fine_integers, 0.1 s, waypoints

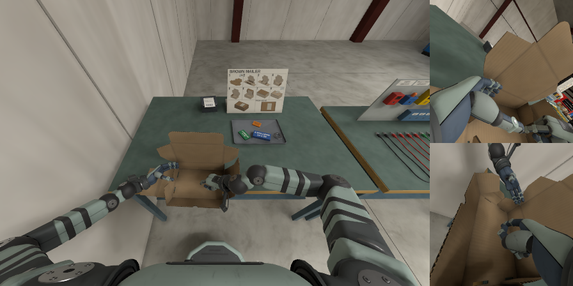R 395 16 911, 6 7 -100, 57 82 9, 0, tips 28 66 79, 23 92 102, 4 34 54, -8 31 50. L 450 189 969, -3 -100 2, -98 3 21, 76, tips 12 5 105, 18 -84 105, 3 -83 105, -10 -83 102. Base. Head 0 50. Camera 130 1 1557, 64 0 -77, 0 -100 0
39497,1643,91121,9231,29645,1228,0,2779,6593,7917,2346,9195,10162,431,3364,5368,-806,3146,4958,44962,18851,96897,12672,-10620,10368,7572,1231,477,10470,1758,-8366,10545,319,-8343,10515,-1003,-8296,10248,0,0,0,17,8732

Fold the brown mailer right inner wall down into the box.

35417,3888,92372,10238,27999,4834,0,2778,6589,7914,2435,9187,10242,427,3349,5323,-850,3136,4978,44952,18803,96514,12731,-10513,10265,7543,1239,439,10415,1752,-8361,10547,322,-8361,10514,-1475,-8440,10154,-1,-11,-5,-156,8578
